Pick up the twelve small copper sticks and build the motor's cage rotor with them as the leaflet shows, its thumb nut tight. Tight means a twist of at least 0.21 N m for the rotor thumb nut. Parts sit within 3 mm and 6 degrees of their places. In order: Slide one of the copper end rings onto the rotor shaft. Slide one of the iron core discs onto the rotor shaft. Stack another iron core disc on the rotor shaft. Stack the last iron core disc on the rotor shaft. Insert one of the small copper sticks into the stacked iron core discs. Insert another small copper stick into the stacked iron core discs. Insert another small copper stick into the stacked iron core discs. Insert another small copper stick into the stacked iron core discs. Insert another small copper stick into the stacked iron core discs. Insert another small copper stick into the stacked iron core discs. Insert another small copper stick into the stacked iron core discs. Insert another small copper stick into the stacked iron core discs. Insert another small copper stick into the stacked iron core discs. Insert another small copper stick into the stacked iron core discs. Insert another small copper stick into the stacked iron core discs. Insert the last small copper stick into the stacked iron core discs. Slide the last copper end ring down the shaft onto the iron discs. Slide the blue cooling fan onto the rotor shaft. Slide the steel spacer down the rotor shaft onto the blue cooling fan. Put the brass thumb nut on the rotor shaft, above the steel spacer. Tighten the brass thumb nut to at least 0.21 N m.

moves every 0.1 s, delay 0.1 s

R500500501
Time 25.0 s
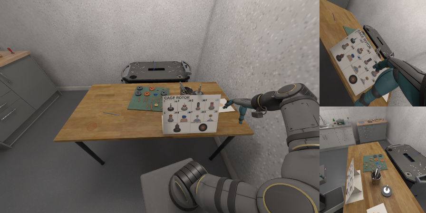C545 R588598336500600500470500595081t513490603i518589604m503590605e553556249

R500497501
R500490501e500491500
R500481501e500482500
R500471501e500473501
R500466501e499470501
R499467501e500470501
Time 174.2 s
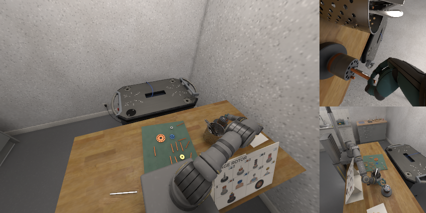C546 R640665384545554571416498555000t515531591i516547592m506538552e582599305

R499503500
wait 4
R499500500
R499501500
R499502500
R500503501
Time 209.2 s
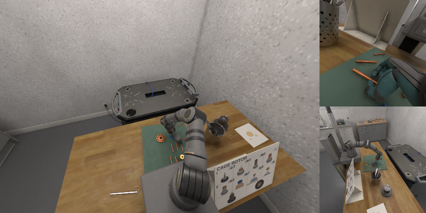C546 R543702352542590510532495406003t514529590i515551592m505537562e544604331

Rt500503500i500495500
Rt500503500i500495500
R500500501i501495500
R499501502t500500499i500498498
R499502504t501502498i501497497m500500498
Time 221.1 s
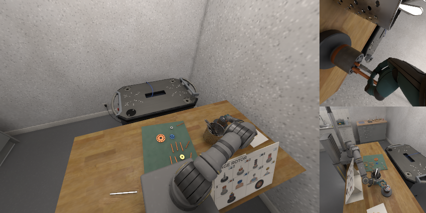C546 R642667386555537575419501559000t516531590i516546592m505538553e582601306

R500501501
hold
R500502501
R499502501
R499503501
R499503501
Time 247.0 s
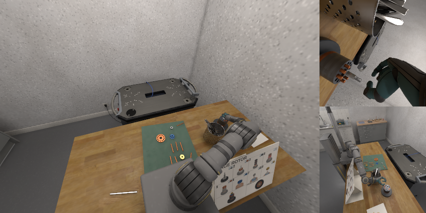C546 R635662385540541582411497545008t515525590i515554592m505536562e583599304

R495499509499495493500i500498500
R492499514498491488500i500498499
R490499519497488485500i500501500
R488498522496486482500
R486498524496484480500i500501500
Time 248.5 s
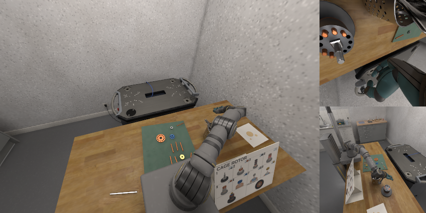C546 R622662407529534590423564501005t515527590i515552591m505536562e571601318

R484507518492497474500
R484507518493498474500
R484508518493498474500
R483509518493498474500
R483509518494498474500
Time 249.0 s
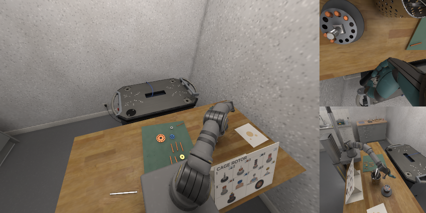C546 R617665413537531588448585491005t515527590i515552591m505536562e560597324

R482509519494497473500
R481510519494497473500
R479510518494497473500
R475511517494497474500
R471511515493498474500
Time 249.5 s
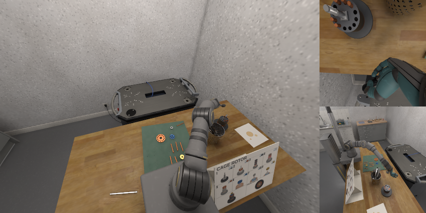C546 R610669420543524587481597482005t515527590i515552591m505536562e548600330

R465510514492498475500
R459509512491498475500
R452508511489499475500
R447508509489499475500
R441507507488500476500
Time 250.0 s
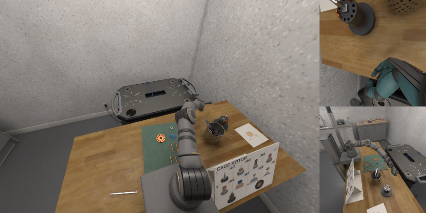C546 R597674425547520586513595470005t515527590i515552591m505536562e526611334

R436506505487500476500
R433506501485501477500
R432506498483501479500
R434506493481501481500
R437505489479501484500
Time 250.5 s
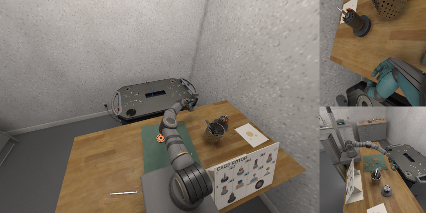C546 R573676426553522582539580454005t515527590i515552591m505536562e510626330

R443503483477500487500
R449501478476500491500
R458498473474500496500
R465497469474501500500
R472496467473501504500
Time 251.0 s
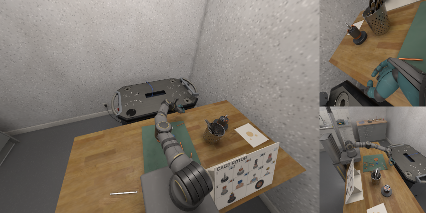C546 R552677419557537573549556433005t515527590i515552591m505536562e504627327

R477496466473501506500
R481495466473501507500
R483495465473501508500e489489496
R485495465473501508500e491491495
R486495465473501509500e494492498
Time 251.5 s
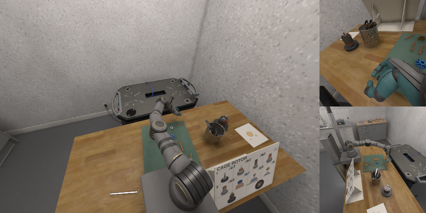C546 R544677406555563556546533418005t515527590i515552591m505536562e498622325

R487495465473501509500
R488495466473500509500
R490495467474500509500
R492496468476500509500
R494497473480501507500
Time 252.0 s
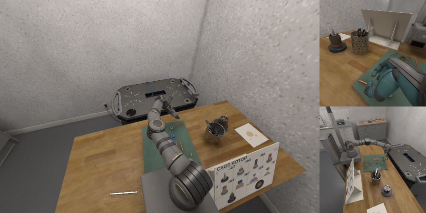C546 R539675392547583530543508410005t515527590i515552591m505536562e497618324

R495497479484501506500
R497498487
R499499493494500502500
hold
hold
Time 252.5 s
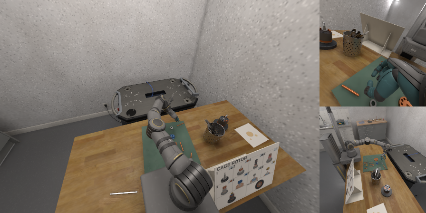C546 R537675385542590515543496410005t515527590i515552591m505536562e497617324

hold
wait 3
R502500499
hold
hold
hold
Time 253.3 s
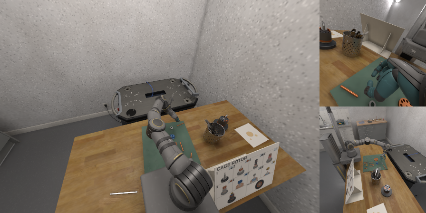C546 R537675384542590515543495410005t515527590i515552591m505536562e497617324

hold
R500502500
R500508500e500510501
R500518500e500518501
R501528500e501528501
R501532500e502530502
R501529500e501528501
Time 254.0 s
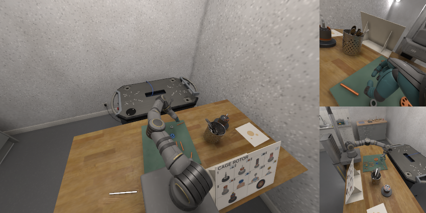C545 R536680388542590515543495410005t515527590i515552591m505536562e496623328

R501528500e501527501
R500525500e500525501
R500518500e499521500
Re499514500
Re499507500
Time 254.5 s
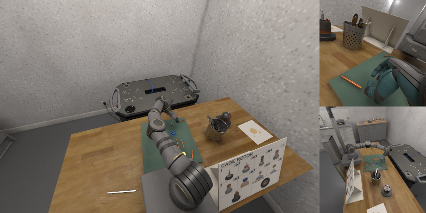C546 R536680385542590515544495410005t515527590i515552591m505536562e496622324

Re499502500
hold
hold
hold
R502501501
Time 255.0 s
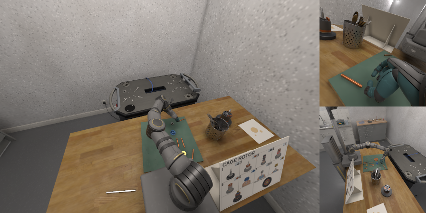C544 R536674387542590515542495409005t515527590i515552591m505536562e495617328

R507507504
R514514508
R517522509
R515526509500500501500
R510526506
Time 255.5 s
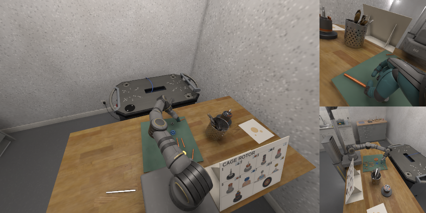C544 R539678389542590514542495409005t515527590i515552591m505536562e501620330

R506523503
R503516501
hold
hold
R500501500
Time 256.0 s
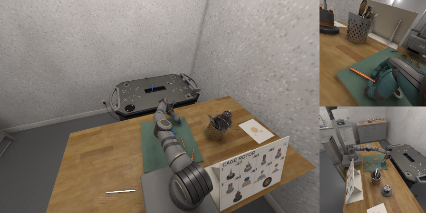C544 R541685390541590514542495409005t515527590i515552591m505536562e504624331

hold
hold
Rt500504500i500496500
R500499501499499500500
Rt500504500i500495500
Rt500503500i501495500
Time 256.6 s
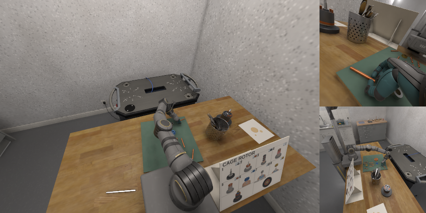C544 R541685391541590514543495410000t515530590i515549591m505536562e505624332

R500499500500500500500i501495500
R500500500t500498500i500499500
R500503500t500501498i500498498
R501507500t500504497i500496497m500500497
R501505500i501496497
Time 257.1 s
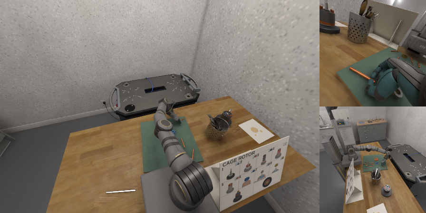C544 R541686391541590514543495410000t515530590i516546591m505536562e505624332

R500502500t500505498i501495498
R500500499m500500497
R500498500
R500495500m500500497
R500492500
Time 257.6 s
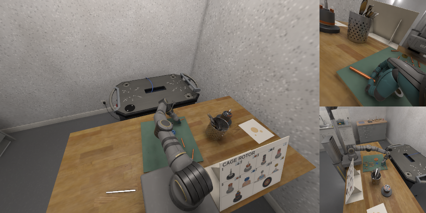C544 R541686391541590514543495410000t515531590i516546591m505536557e505624332

R501487500m500500497
R501483500
R501479500
R500478500m500501498
R500482500
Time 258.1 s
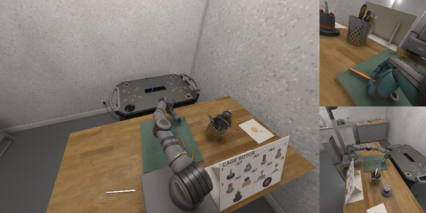C544 R541680391541590514543495410000t514531590i516546592m505537554e502621331

hold
hold
hold
hold
hold
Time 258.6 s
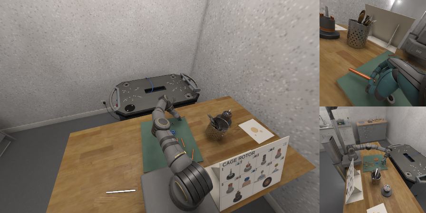C544 R541677391541590514543495410000t514531590i516546592m505537553e502619331

R501498500
R501491500e500492500
R501482500e500482500
R500472500e499474499
R500466499e498468499
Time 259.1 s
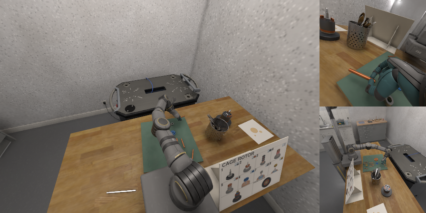C545 R536676389541590514543495410000t514531590i516546591m505537553e497619329

R500464499e498467499
R500467500e500468500
R501475500e502473501
hold
hold
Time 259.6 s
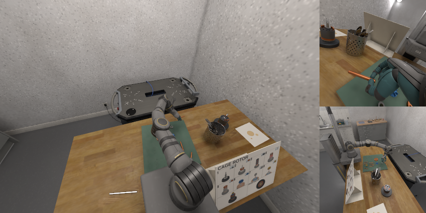C545 R542678391541590515543495410000t514531590i516546592m505537553e503620331

hold
hold
R500499503502500503500
R501499506504499507500
R502500510506498513500
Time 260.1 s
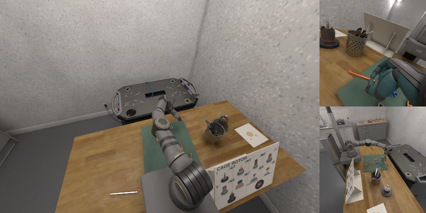C546 R542678388539591516543497410000t514531590i516546592m505537553e503620328

R503500513508497517500
R503500516510496521500
R503501517511496522500
R503501518512496523500
R504502518512497523500t502504498i501495497
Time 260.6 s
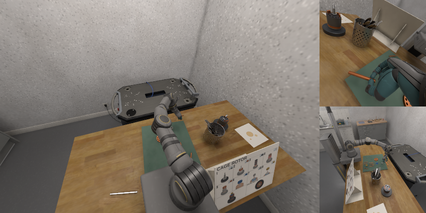C546 R542679394515595528545519413000t514531590i516546592m505537553e504613328

R504502518512497524500
R503502518512496524500
R504502518512496524500
R503503518512496524500
R503503518512496523500
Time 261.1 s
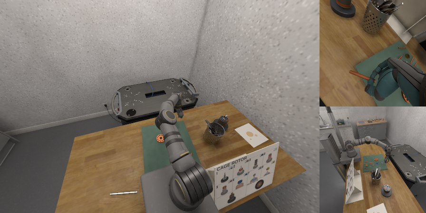C546 R542680401484589542539545420000t516530590i516546592m505537553e511607330

R503503518511496523500
R502502518511497523500
R501501518511497524500
R497498518510498525500
R493494517509499525500
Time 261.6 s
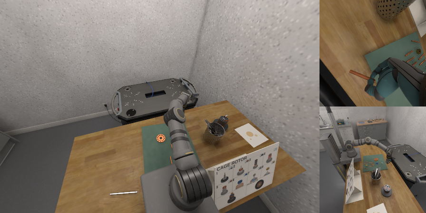C546 R542681409457573552525566429000t516530590i516546592m505537553e523606333

R486489515507501525500
R479484513505503526500
R471477511503505526500
R464471509500507525500
R457464507497509524500
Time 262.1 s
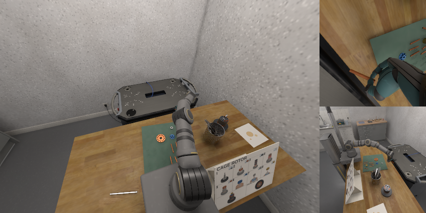C546 R533674414438552559499574433000t516530590i516546592m505537553e531606333

R451460504494510523500
R446456501491510522500
R443454499489511521500
R442453497487511519500
R442452496487511518500
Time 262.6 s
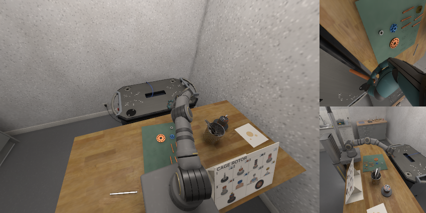C546 R513658415434541563470562428000t516530590i516546592m505537553e527599332

R444453496487510517500
R447456496488510516500
R455462496490508514500
R465470497492507511500
R477481498494504507500
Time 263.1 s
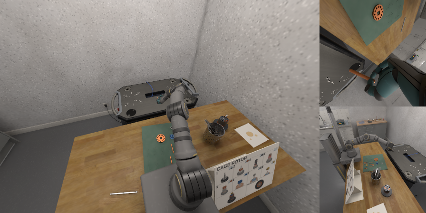C546 R494642414434537566450543425000t516530590i516546592m505537553e521590329

R488490499497502504500
hold
R499498500
hold
hold
hold
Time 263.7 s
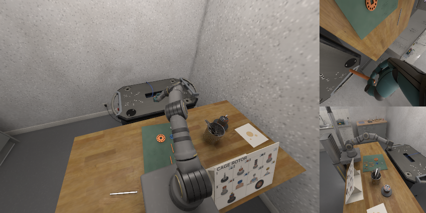C546 R491640413434537566447540425000t516530590i516546592m505537553e520589328

B499500500
B493500500
B481500500
B466500500
B453500500
B443500500
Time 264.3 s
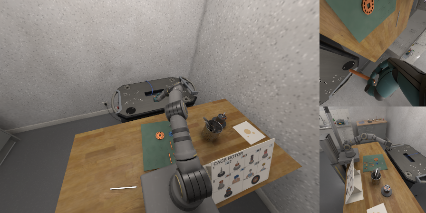C546 R489638411434537566447540425000t516530590i516546592m505537553e519587326

B436500500
B434500500
B435500500
B440500500
B448500500
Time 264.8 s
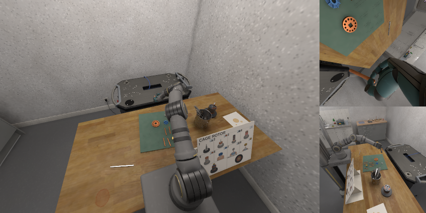C545 R490637410434537566447540425000t516530590i516546592m505537553e519587325

Rt500505498 B460500500
B474500500
B488499500
B497496500
B501488500
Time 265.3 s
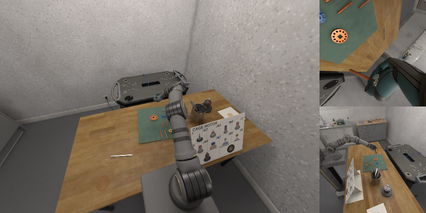C545 R491638416435537567446540426000t515530590i516546592m505537553e519588330

B502479500
B502469500
B502461500
B502453500
B502446500
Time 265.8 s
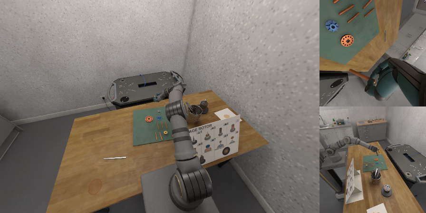C544 R497637416433537565448540424000t515530590i516546592m505537553e528587331

B502440500
B503434500
B503430500
B503427500
B503425500
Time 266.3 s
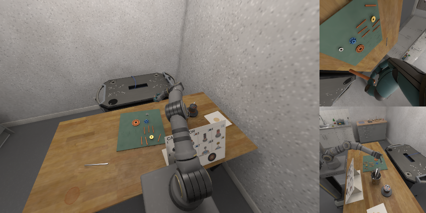C545 R497639417434537565448540425000t515530590i516546592m505537553e527589332

B503424500
B503424500
B503425500
B503428500
B503432500
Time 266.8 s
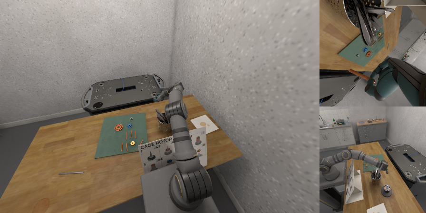C545 R493638417434537566447540425000t515530590i516546592m505537553e522588331

B503437499
B503443499
B502450500
B502457500
B501465500
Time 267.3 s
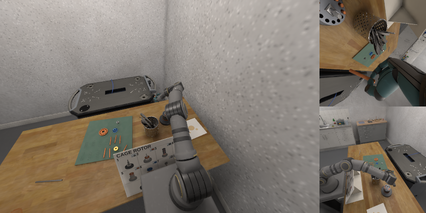C545 R493640417434537566447540425000t515530590i516546592m505537553e522589332

B501474500
B500483500
B500492500
hold
hold
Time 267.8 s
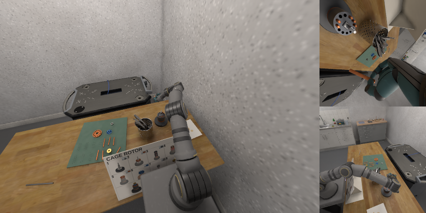C545 R490638415434537566447540425000t515530590i516546592m505537553e519587330

hold
hold
R503502497496500501500
R505506494492500501500
R508510491487501502500
R509513489484501503500
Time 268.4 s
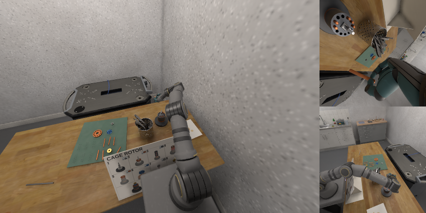C545 R488638416434540564447535423000t515530590i516546592m505537553e517588332

R510515488482501504500
R511515487481501504500
R512516486480501504500
R512518487480501504500
R510525488483501504500
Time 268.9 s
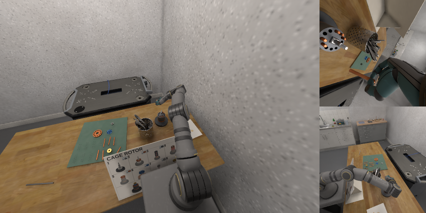C545 R492645411433551553444512418000t515530590i516546592m505537553e521593335

R508532491486501503500
R505534494
R503532497
R502522498
hold
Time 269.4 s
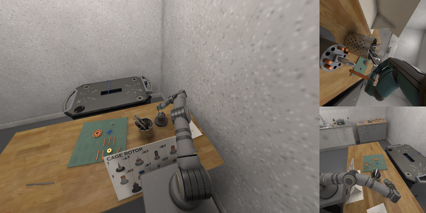C545 R498657406432556547443501418000t515530590i516546592m505537553e527602335

R500505500
hold
hold
hold
R501503499
R501507498
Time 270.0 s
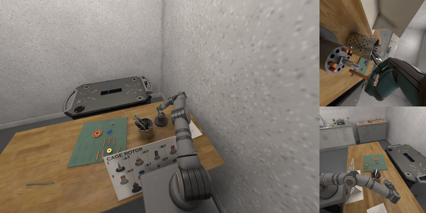C545 R494658408432556547443501418000t515530590i516546592m505537553e524603337

R501511498
R500512499
R500511500
R500509500
hold
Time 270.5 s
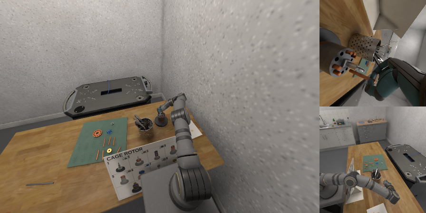C545 R494662408432556547443501418000t515530590i516546592m505537553e524605337

hold
hold
hold
R501501500
R501502500
R501503500
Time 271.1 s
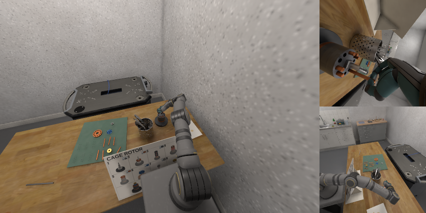C545 R494663408432556548443501418000t515530590i516546592m505537553e524606337

hold
R500503499
R500503499t499505498
hold
R500501500
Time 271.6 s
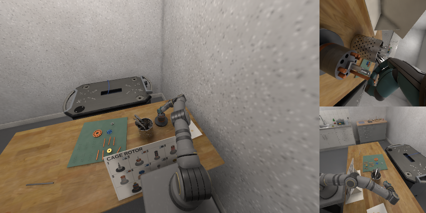C545 R494664408432556548443501418000t515530591i516546592m505537553e524606337

hold
hold
hold
R500503500499499500500
R500506500
R501510500
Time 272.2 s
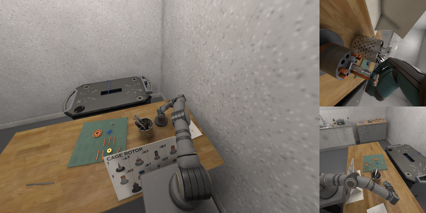C545 R494665408432556547444500417000t515530591i516546592m505537553e525608337

R501512500
R500510500
hold
hold
hold
